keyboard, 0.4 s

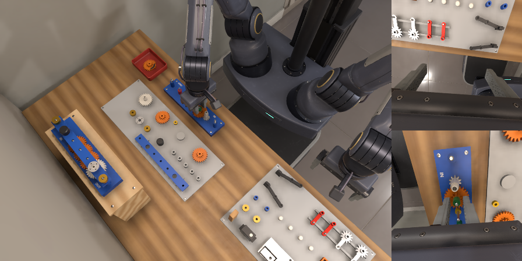R -29 939 501, 0 100 0, -74 0 -67, 23. L 323 821 214, 0 100 0, -70 0 71, 110. Base. Camera 990, -4 91 41, 100 4 0

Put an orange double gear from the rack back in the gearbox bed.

R> a8 r31 s29 z19
